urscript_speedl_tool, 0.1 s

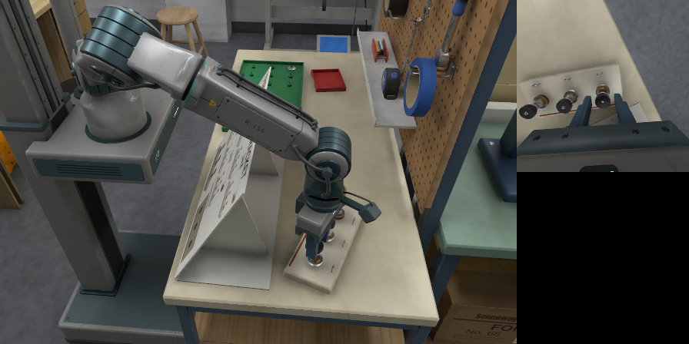R 106 643 513, 0 100 0, -53 0 -85, 39. Base. Camera 1546, -1 66 75, 100 1 0

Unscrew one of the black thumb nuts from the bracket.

speedl(in_tool([0.000, 0.000, 0.000, 0.00, 0.00, 0.00]), a=5)
rq_move(164)
set_base([0.000, 0.000, 0.00])
